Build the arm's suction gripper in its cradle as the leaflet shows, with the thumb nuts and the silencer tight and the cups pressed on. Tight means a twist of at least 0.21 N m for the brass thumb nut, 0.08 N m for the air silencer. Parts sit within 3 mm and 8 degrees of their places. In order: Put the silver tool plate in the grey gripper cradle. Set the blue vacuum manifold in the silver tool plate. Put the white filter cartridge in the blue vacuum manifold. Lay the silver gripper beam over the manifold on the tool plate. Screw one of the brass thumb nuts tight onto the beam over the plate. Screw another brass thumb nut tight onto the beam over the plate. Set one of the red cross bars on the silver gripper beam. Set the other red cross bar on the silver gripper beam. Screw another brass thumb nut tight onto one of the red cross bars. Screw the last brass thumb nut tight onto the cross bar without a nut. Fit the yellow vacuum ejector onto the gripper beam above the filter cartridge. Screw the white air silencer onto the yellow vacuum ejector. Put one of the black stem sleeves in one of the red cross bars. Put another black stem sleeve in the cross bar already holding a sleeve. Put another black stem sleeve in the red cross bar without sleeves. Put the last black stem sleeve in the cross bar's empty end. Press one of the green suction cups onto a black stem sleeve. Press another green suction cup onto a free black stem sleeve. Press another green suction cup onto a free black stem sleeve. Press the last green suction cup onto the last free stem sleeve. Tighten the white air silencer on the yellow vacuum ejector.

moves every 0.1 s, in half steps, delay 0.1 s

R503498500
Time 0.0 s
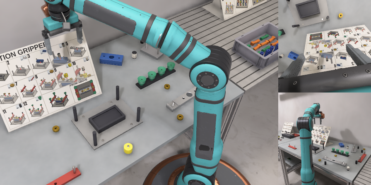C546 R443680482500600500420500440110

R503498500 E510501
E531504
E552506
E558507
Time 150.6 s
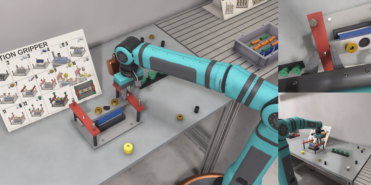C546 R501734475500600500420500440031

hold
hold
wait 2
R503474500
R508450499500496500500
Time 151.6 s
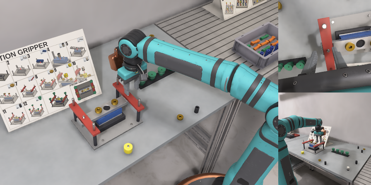C546 R506725474500600500426500433040

R585470487500456500500
R585498486500456500500
R585522485500456500500
R584536484502456499500
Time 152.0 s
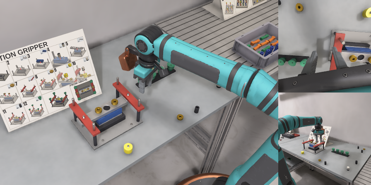C546 R522721471499600500447500415040

R583544486502456499500
R583548485502456499500
R583550484500456500500
R582552484500456500504
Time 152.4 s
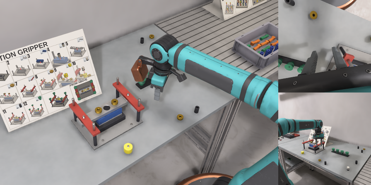C546 R535729469500600500471500404040

R581556486500458500500
R579562485500458498500
R577566487500460498500
R573568488502462498500
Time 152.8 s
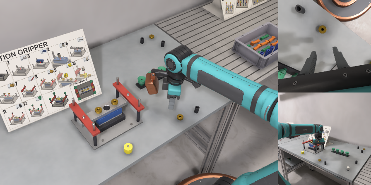C546 R547738467500600500492500400044

R562558489502468500500
R548544490500476500500
R528524493500486500500
R514510497
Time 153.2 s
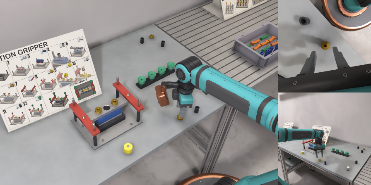C546 R557748465500600500511500401044

hold
hold
R500498498
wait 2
R500516498500498500500
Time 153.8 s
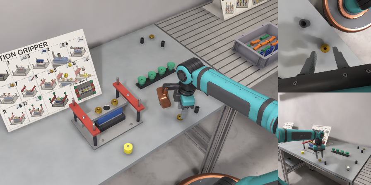C546 R558748465500600500511500401044

R498534496
R498542496
R498536498
R500526500
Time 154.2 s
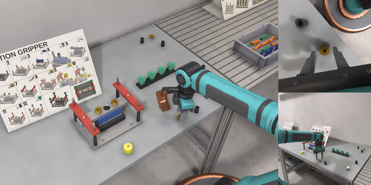C546 R557754465500600500512500401044

R500516500
hold
hold
R502500498
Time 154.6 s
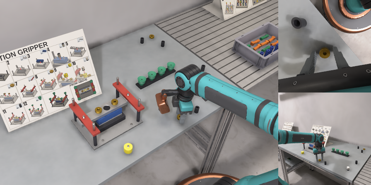C546 R557756465500600500512500401044

R502500498500500500471
hold
hold
hold
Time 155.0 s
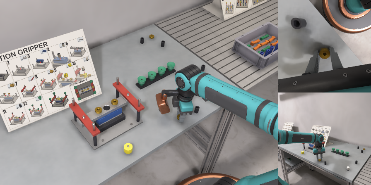C546 R557757465500600500512500401027

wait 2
R498474500500498500500
R492448501500496500500
R471424504500484500500
R451414508500474500500
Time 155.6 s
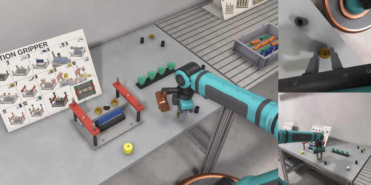C546 R557752465500600500514500401027

R432412510500464500500
R424414514500462500500
R418426512500458500500
R414442515500456500500
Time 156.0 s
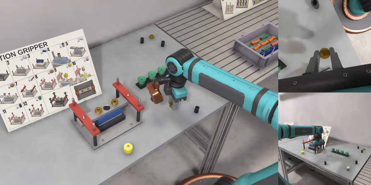C546 R544736467500600500536500407027

R409456514500454500500
R407466515499452502500
R407472516499450502500
R408474515499450502500
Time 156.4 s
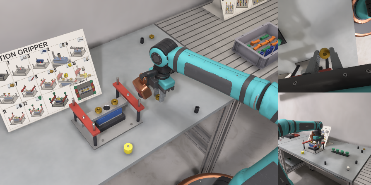C546 R529730470500600500560500420027

R406474515500452500500
R406474514500452500500
R405476516500452500500
R410484515500452500500
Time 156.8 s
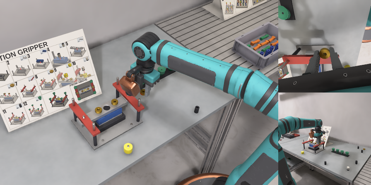C546 R513726473501600500580500440027

R424496512500460500500
R442504509498470501500
R468506504499482503500
R485502501
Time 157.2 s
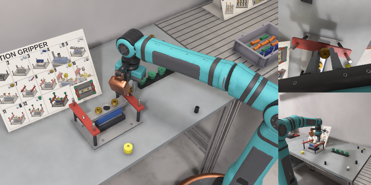C546 R502726475501600500590499456027

hold
hold
hold
R503506501
R504514500
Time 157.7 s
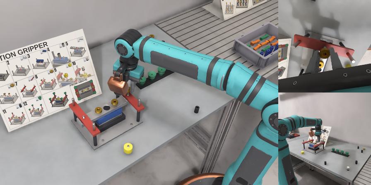C546 R501727475500600500591500458027

R504518500
R504516498
R502514499
R502512499
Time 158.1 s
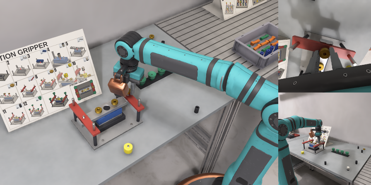C546 R501730475500600500591500458027

R502508499
hold
hold
R502504499500542500500
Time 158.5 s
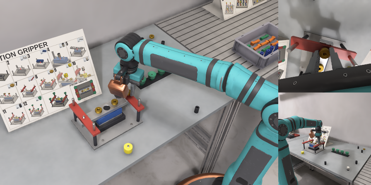C546 R501730475500600500591500458027

R502504499499586498500
R502502499499622498500
R502502499500632500500
R501502499500636500500
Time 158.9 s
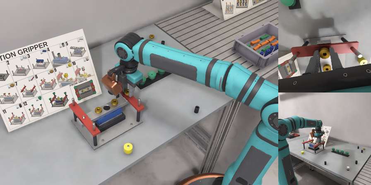C546 R501731475500600500554499416027

R501502498500636500500
R503502499500638500500
R502502498500638500500
R502502498500638500500
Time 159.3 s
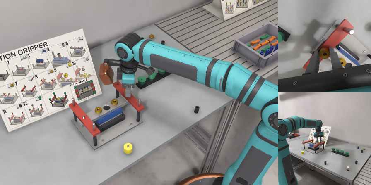C546 R501731475500600500489500401027

R502502500500636500500
R502502499500636500500
R502502499500636500500
R501502499500638500500
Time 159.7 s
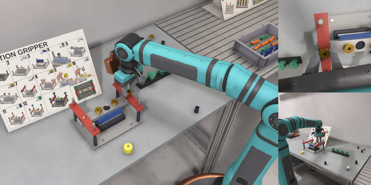C546 R501731475500600500416500445027

R501502498500638500500
R500502500500638500500
R502500500500636500500
R502500500500636500500
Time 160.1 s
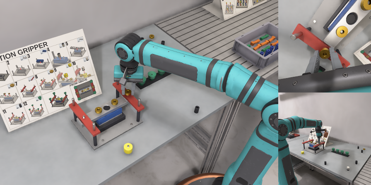C546 R501731475500600500402500520027

R502500500500636500500
R502500499500638500500
R503500501500638500500
R503500500500638500500
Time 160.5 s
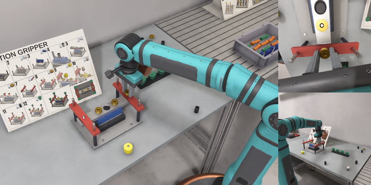C546 R501731475500600500445500584027

R502500501500636500500
R502500501500636500500
R502500500500630500500
R502500500500594500500
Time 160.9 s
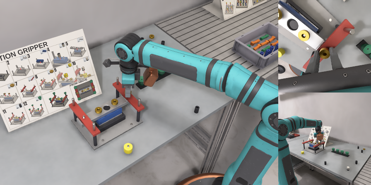C546 R501731475500600500510500600027

R502500500500552500500
hold
hold
hold
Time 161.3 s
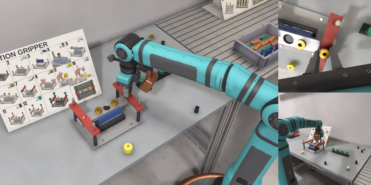C546 R501731475500600500540500591027

hold
R502500499500500500510
R502500499500500500507
hold
hold
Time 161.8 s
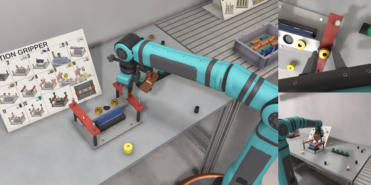C546 R501731475500600500540500591034

R504496498501476502500
R504496498501432502500
R504498498500390500500
R502498499500366500500
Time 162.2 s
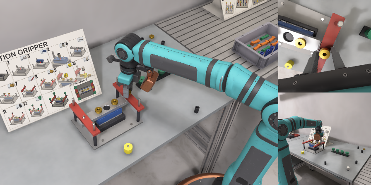C546 R501731475500600500521500598034

R502498500500358500500
R502498498500356500500
R502498499502356501500
R501498498502356501500
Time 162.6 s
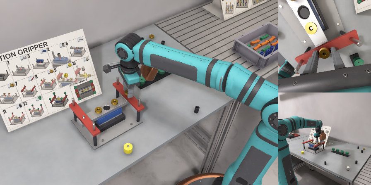C546 R501731475500600500443500582034

R501498498502356501500
R502498499500356500500
R502498499500356500500
R502498500500356500500
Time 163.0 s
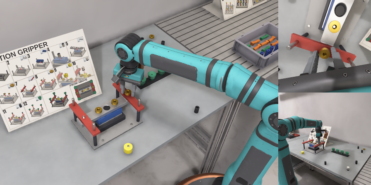C546 R501731475500600500401500513034

R502496498500356500500
R502496498500358500500
R503498499499358502500
R503498499499356502500
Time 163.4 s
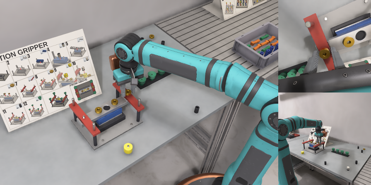C546 R501731475501600500423500436034

R503498500500356500500
R502498499501356502500
R502498499500356500500
R502498500500356500500
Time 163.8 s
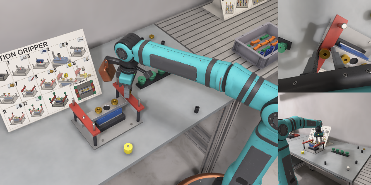C546 R501731475501600500485500401034

R502498500500356500500
R501498498500356500500
R501498498500356500500
R501498498500356500500
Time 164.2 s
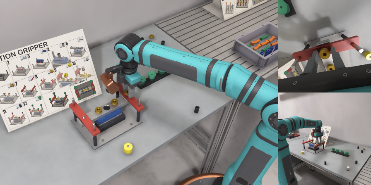C546 R501731475500600500563500422034

R503498500500356500500
R502496499500356500500
R502496499500382500500
R502498500500426498500
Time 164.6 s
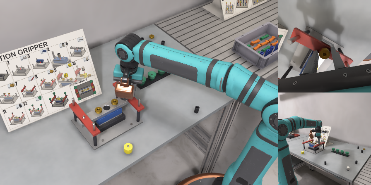C546 R501731475500600500600500504034

hold
hold
R501498498500498500500
hold
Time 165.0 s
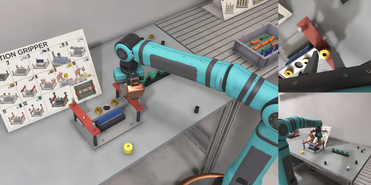C546 R501731475500600500596499527034

R501496498500500500481
hold
R502498499
hold
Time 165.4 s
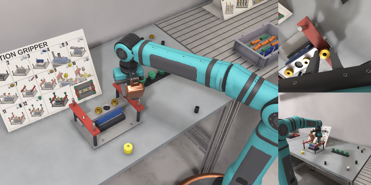C546 R501731475501600500596499527027

R502498499500526500500
R502498499500570500500
R502498499500610500500
R502498498500632500500
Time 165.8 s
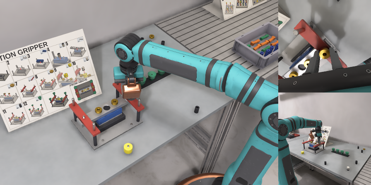C546 R501731475501600500600499505027

R502498500500640500500
R502498500500644502500
R502498499501644502500
R502498499500644500500
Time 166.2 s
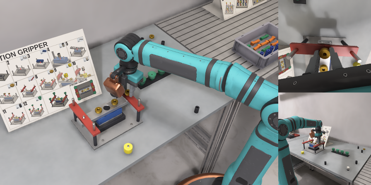C546 R501731475501600500566500425027

R501498498500644500500
R503498499500644500500
R503498499500644500500
R502498498500644500500
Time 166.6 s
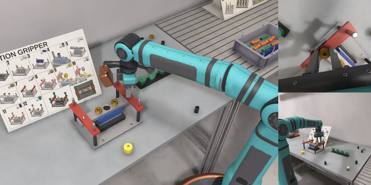C546 R501731475500600499499499400027

R502498500500644500500
R502498499500644500500
R502498499500644500500
R501498499500644500500
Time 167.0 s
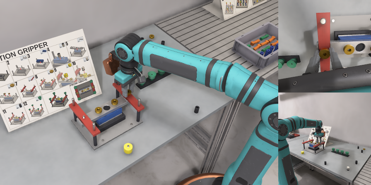C546 R501731475500600499425500433027

R503498500500644500500
R503498499500644500500
R502498500500644500500
R502498500500644500500
